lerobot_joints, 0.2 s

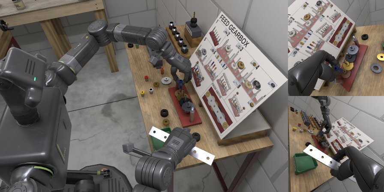R joints 105 59 -81 118 -96 44 -162, 508 -107 138, 25 28 -93, 62 69 37, 26, tips 15 25 124, 24 66 126, 6 67 125, -10 43 56, -22 42 51. L joints 114 50 -93 92 91 -63 15, 592 205 106, 0 0 -100, -87 50 0, 7, tips 15 -35 124, 24 -55 126, 6 -57 125, -10 -42 56, -22 -42 51. Torso joints 184. Base. Camera 404 -448 782, 2 67 -74, 98 -14 -10
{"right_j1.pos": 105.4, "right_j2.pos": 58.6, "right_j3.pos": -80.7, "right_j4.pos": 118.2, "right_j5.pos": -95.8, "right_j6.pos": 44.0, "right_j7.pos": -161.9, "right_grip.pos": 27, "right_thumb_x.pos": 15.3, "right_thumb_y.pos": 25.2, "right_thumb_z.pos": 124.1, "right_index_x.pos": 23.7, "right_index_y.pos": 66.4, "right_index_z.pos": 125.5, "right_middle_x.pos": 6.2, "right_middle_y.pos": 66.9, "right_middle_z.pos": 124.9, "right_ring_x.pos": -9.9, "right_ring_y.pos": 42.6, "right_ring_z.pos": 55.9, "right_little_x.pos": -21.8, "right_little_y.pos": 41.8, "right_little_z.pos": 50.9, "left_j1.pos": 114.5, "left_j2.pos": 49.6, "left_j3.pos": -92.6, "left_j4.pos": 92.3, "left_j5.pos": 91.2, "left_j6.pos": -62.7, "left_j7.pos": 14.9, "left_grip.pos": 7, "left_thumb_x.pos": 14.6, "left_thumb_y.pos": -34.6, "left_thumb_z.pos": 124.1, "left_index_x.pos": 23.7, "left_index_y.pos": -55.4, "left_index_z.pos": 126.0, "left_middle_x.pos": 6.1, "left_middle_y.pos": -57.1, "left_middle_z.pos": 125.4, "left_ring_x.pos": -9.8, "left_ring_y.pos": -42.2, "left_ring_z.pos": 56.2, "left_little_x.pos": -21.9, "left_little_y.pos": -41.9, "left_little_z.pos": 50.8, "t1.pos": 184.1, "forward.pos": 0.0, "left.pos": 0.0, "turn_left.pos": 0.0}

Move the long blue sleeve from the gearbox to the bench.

{"right_j1.pos": 105.5, "right_j2.pos": 58.5, "right_j3.pos": -80.7, "right_j4.pos": 118.2, "right_j5.pos": -95.8, "right_j6.pos": 44.0, "right_j7.pos": -161.9, "right_grip.pos": 12, "right_thumb_x.pos": 18.3, "right_thumb_y.pos": 50.3, "right_thumb_z.pos": 116.0, "right_index_x.pos": 22.5, "right_index_y.pos": 54.3, "right_index_z.pos": 122.6, "right_middle_x.pos": 6.5, "right_middle_y.pos": 56.9, "right_middle_z.pos": 121.7, "right_ring_x.pos": -10.1, "right_ring_y.pos": 42.9, "right_ring_z.pos": 55.8, "right_little_x.pos": -21.5, "right_little_y.pos": 41.7, "right_little_z.pos": 50.9, "left_j1.pos": 115.3, "left_j2.pos": 49.3, "left_j3.pos": -91.9, "left_j4.pos": 91.5, "left_j5.pos": 92.0, "left_j6.pos": -64.1, "left_j7.pos": 14.5, "left_grip.pos": 0, "left_thumb_x.pos": 16.2, "left_thumb_y.pos": -44.8, "left_thumb_z.pos": 120.9, "left_index_x.pos": 22.0, "left_index_y.pos": -48.2, "left_index_z.pos": 123.5, "left_middle_x.pos": 5.9, "left_middle_y.pos": -51.6, "left_middle_z.pos": 123.1, "left_ring_x.pos": -10.0, "left_ring_y.pos": -41.9, "left_ring_z.pos": 56.5, "left_little_x.pos": -21.6, "left_little_y.pos": -41.9, "left_little_z.pos": 50.7, "t1.pos": 184.1, "forward.pos": -0.1, "left.pos": 0.0, "turn_left.pos": 0.0}
